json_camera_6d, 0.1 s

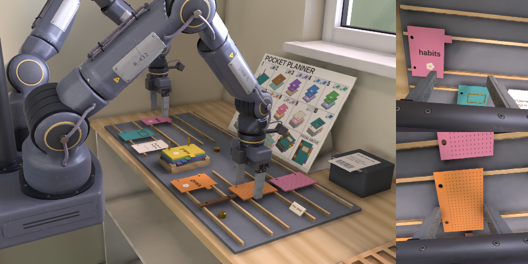R 129 140 1121, -1 94 34, 49 31 -82, 69. L -135 -78 1549, -1 94 34, 49 31 -82, 83. Base. Camera 552, 1 -94 -35
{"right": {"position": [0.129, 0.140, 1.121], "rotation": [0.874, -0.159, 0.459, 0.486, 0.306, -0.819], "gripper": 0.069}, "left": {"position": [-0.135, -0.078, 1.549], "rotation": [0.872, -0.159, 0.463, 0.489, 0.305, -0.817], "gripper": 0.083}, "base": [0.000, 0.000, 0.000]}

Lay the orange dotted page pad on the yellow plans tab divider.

{"right": {"position": [0.129, 0.130, 1.118], "rotation": [0.874, -0.158, 0.460, 0.486, 0.307, -0.818], "gripper": 0.061}, "left": {"position": [-0.149, -0.086, 1.598], "rotation": [0.872, -0.161, 0.462, 0.490, 0.309, -0.815], "gripper": 0.084}, "base": [0.000, 0.000, 0.000]}
